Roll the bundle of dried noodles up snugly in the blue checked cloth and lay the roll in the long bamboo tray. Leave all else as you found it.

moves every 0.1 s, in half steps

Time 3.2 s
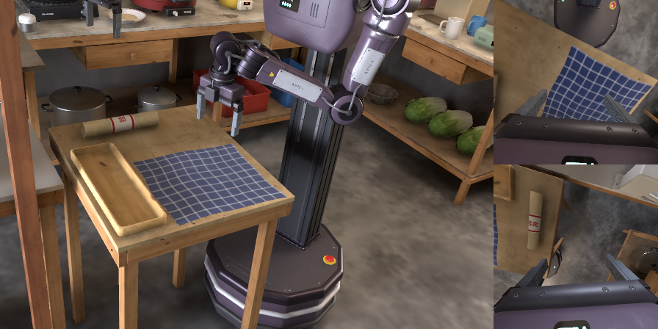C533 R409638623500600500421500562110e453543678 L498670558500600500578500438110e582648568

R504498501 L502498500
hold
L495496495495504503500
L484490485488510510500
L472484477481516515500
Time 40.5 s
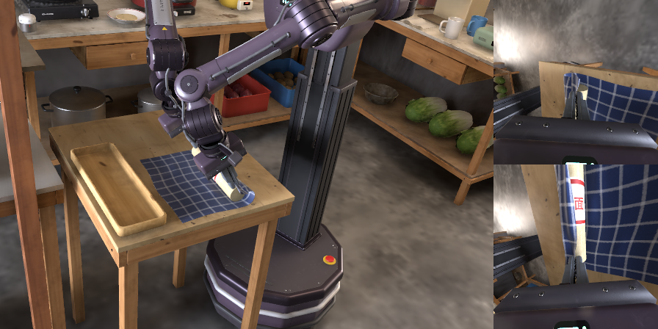C533 R486684554540588524425547454002e449585602 L512683511540588524425547454003e542582525

hold
hold
hold
hold
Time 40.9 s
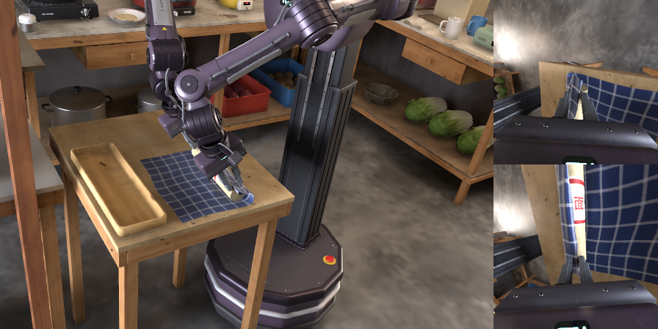C533 R486684555540588524425547454019e449585602 L512683511540588524425547454022e542582525

hold
hold
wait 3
L506500503
R502500500 L506504503
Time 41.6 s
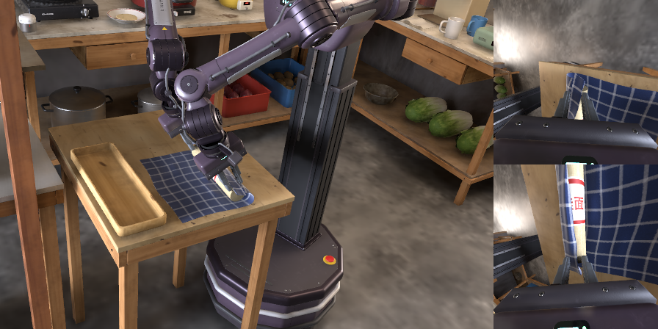C533 R486684555540588524425547454022e449585602 L512684511540588524425547454022e542582525

R504502501 L506506503
R504504503 L506504503
R504504503 L508502503
R504502503
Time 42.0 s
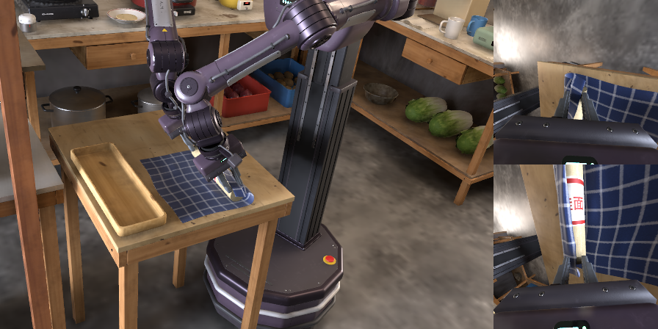C533 R486685555540588524425547454022e450586602 L512685511540588524425547454022e542583526

R504502503 L508500503
R504502503 L508502503
R504502503
hold
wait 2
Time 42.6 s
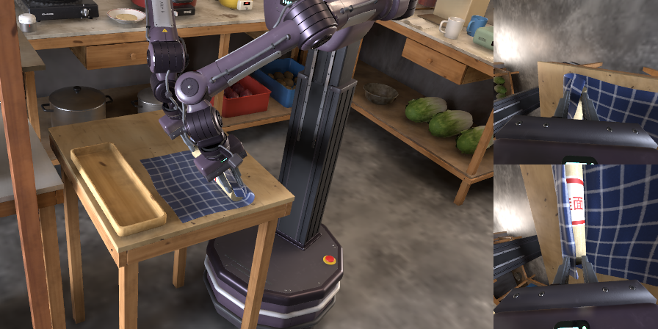C533 R486685555540588524425547454022e450586602 L512685511540588524425547454022e542583526

hold
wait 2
R500502502500500502500 L504500503498500502500
R498502500497500504500 L500502500497500504500
R494502497497500508500 L498502498497500508500
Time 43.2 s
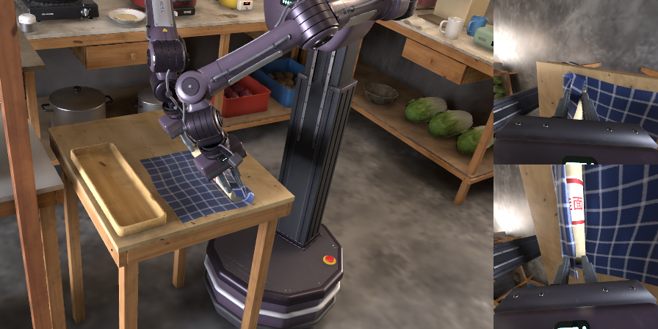C533 R486685554539589523424545453022e450586602 L512685511539589523424545453023e543583525

R492504497494500509500 L494502497494500509500
R489506494494500511500 L491506494494500511500
R487506492494500513500 L489506492494500511500
R487508492492500513500 L489508492494500511500
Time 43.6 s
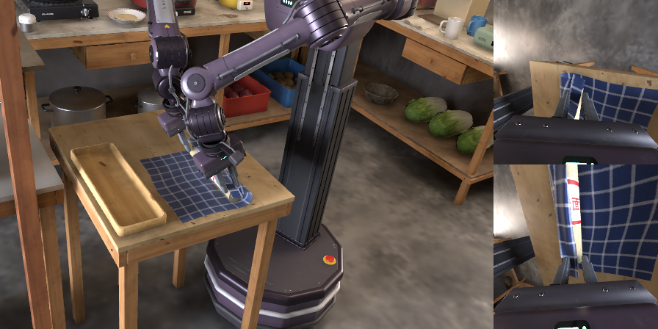C533 R483685553532593520421538451022e449585603 L510685509532593519421538451023e546580521

R485508491492500513500 L489508492492500513500
R487508494494500513500 L489508492492500513500
R489506494494500513500 L491506492494500513500
R489506494492500513500 L491506494494500513500
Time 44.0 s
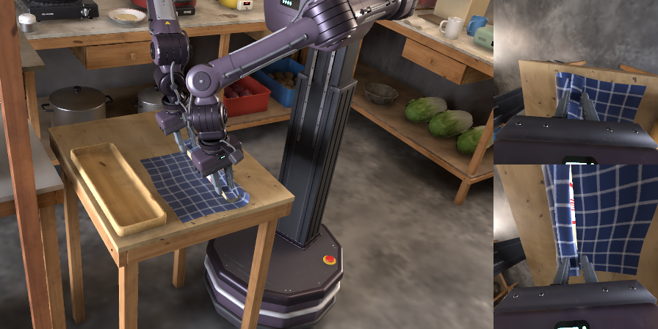C533 R480685551524596515418528450022e448583604 L506685507524596515419528449022e550578517

R489506494492500513500 L491506494492500513500
R491506494494500511500 L491504494492500511500
R490504496494500511500 L493504495494500509500
R494502497494500509500 L495504495497500508500
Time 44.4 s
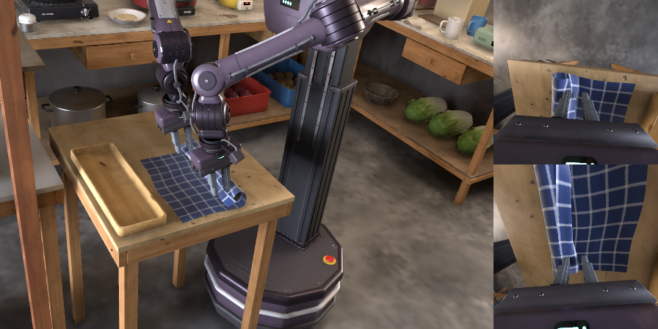C533 R477686549517598510417520448022e447583605 L504686506518598510417520448022e554577514

R496502499497500506500 L498500498497500506500
L500500500497500504500
R502500500500500502500
hold
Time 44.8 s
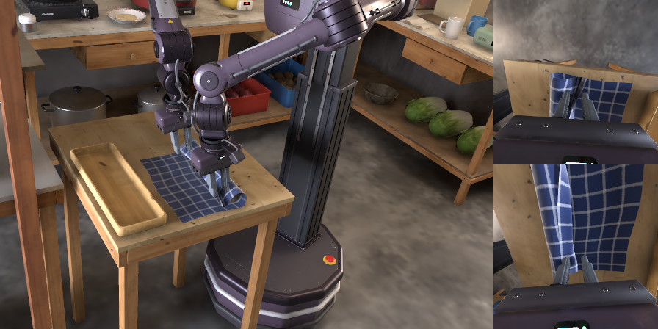C533 R477686549515598509416518448022e447582605 L503686505516598509417518448022e555577513

hold
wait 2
R502492502498500502500 L504492503500502502500
R502484502 L504484503499502504500
R504478501497500504500 L504476503497500506500
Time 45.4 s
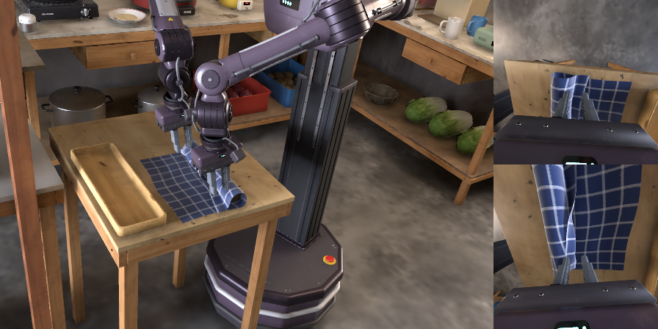C533 R477685549515599509416517448022e447582606 L504685506515598509416517449022e556575512

R508476503497500506500 L507474505497500506500
R515480507497500508500 L514480511497502506500
R527488509495500507500 L521486520497500508500
R536494512495500507500 L528492527497500508500
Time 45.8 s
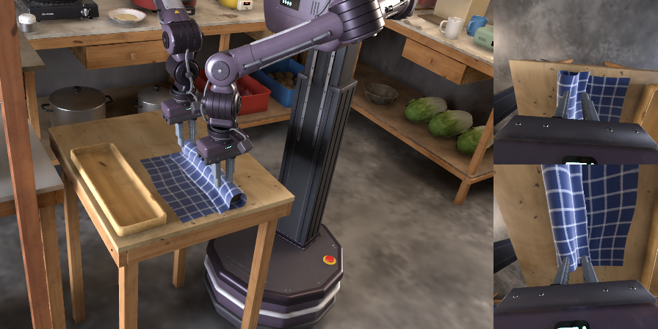C533 R480681550510599505415511448022e446580607 L506680508510599506415511448022e563571508

R542496513497500508500 L533496532495500507500
R542498513497500508500 L531498532494500509500
R538502513494500509500 L529502529496500510500
R532506512495500507500 L526506525497500506500
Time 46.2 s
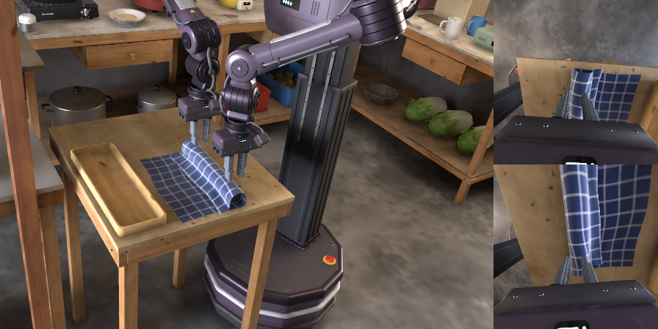C533 R489681553504600502415504448022e447581605 L512680515503600502415504448022e572570504

R527508509497500506500 L519508520497500506500
R519508507497500504500 L514508515497500504500
R513506504497500504500 L512506512497500504500
R508504503
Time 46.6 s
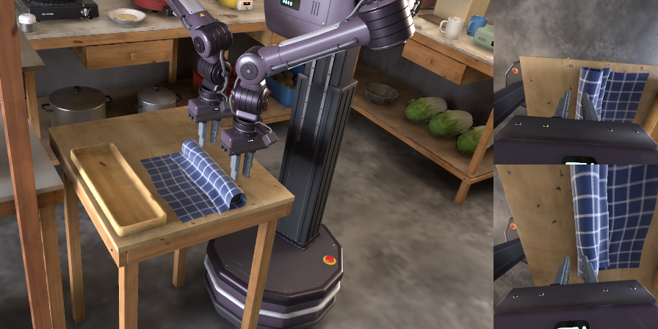C533 R493683554500600500415500448022e448582603 L515682518500600500414500448022e575571502

L503500505500500500500
R502498502
hold
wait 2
L500498500
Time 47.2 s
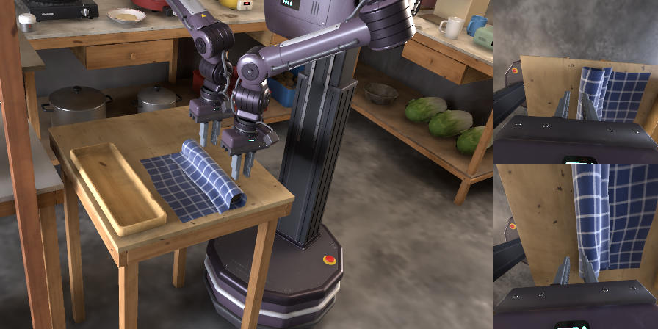C533 R493683554500600500415500448022e448582603 L516682518500600500414500448022e575571502

L498498500
hold
L500500502
hold
hold
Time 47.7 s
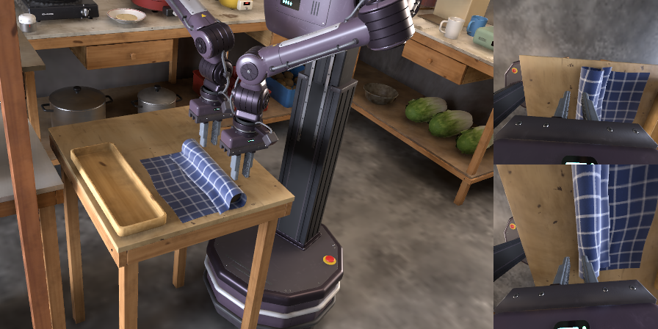C533 R493683554500600500415500448022e448582603 L515682518500600500414500448022e575571502

R496500497500500500508 L496498497500500500508
R491498494 L489496494
R485498491 L483496493
R480498488 L481498491
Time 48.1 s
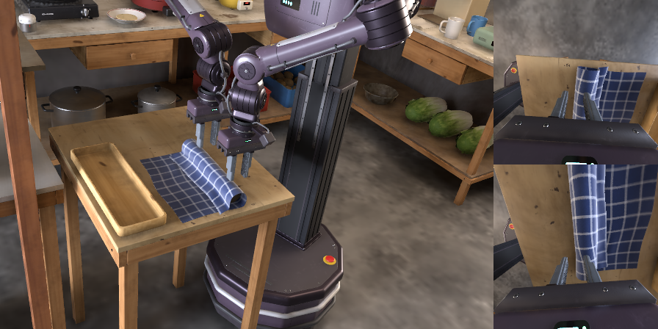C533 R491683553500600500415500448030e448582603 L513682517500600500415500448030e573571503

R482502489 L481502491
R485504491 L483504491
R489508494 L489508494
R492510497 L494508497
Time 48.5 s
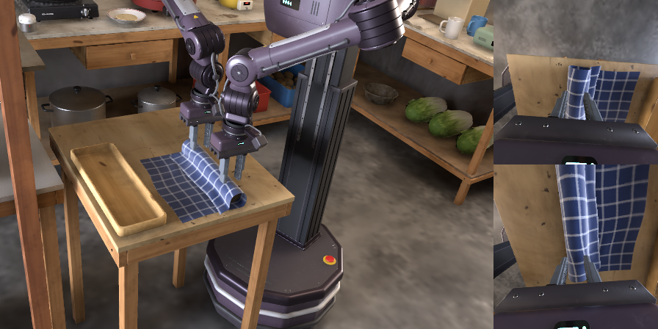C533 R487684550500600500415500448030e448582604 L509683514500600500414500448030e571573504

L498504500
L500500500
hold
L502500502500498500500
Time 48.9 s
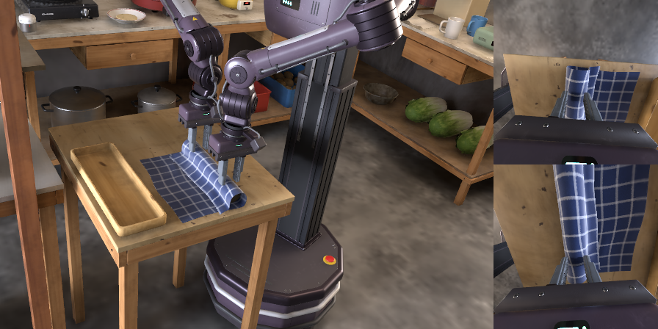C533 R487685550500600500415500448030e448583603 L509684514500600500414500448030e570573504

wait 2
L502498500
R500500502
R500502502 L502500502
R502502502 L502502502
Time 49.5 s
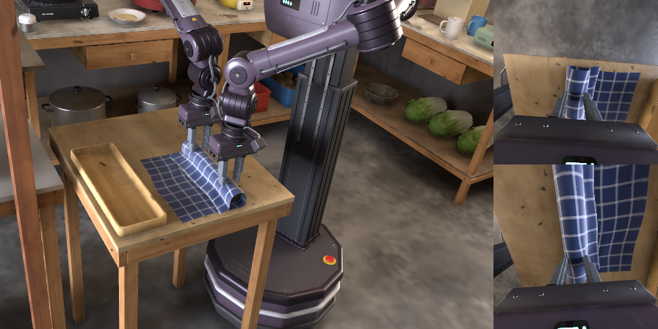C533 R487685550500600500415500448030e448583604 L509684514500600500415500447030e570573504

R502502500 L502504502
R502502500
R502502502 L502502500
R502502502
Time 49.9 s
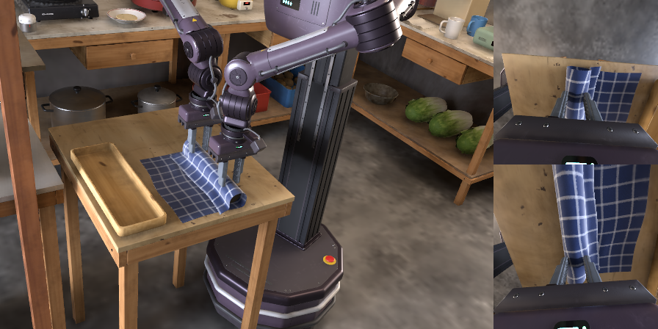C533 R487685550500600499415500448030e448583603 L509685514500600500415500447030e570574504

hold
hold
hold
L502500502
L502502502
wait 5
R504500503
R505500505 L506500503
R509500506 L509500506
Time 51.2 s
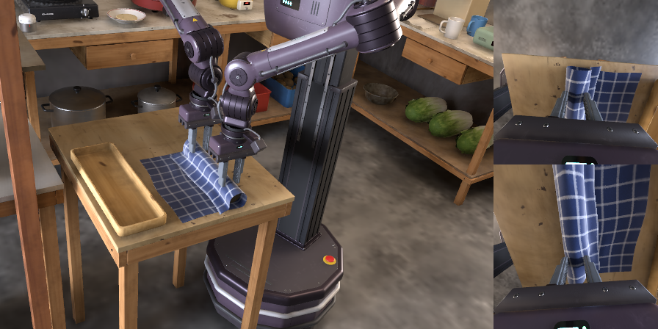C533 R487685550500600499415499448030e448583603 L509685514500600500415500448030e570574504

R513498508 L513500508
R516498511 L516498511
R516498511 L520498512500500500500
R518500511 L520500512
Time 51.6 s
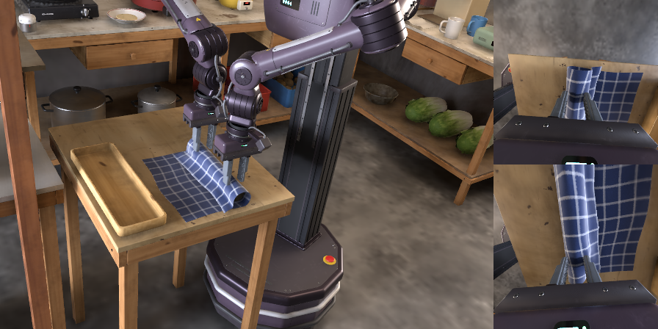C533 R490685552500600499415499448030e448584603 L512685516500600500415500448030e572574503

R518500513 L518500511
R518502513 L518502511
R518502511 L520502512
R520504514 L522504514
